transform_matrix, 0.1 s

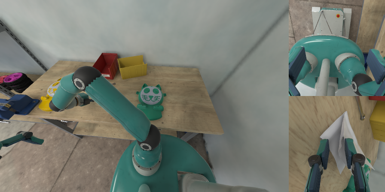R 454 -468 944, -30 -73 -61, -23 -57 79, 26. L 368 -56 1204, 0 0 -100, 0 -100 0, 96. Camera 68 -75 1498, 6 -61 -79, -100 -9 0
right matrix: 0.928 -0.225 -0.296 0.454 -0.372 -0.568 -0.734 -0.468 -0.003 0.792 -0.611 0.944; gripper: 0.026
left matrix: 1.000 0.000 -0.002 0.368 0.000 -1.000 -0.003 -0.056 -0.002 0.003 -1.000 1.204; gripper: 0.096

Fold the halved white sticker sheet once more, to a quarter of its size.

right matrix: 0.954 -0.210 -0.216 0.448 -0.301 -0.685 -0.663 -0.475 -0.009 0.698 -0.716 0.948; gripper: 0.032
left matrix: 1.000 0.000 -0.001 0.368 0.000 -1.000 -0.003 -0.056 -0.001 0.003 -1.000 1.204
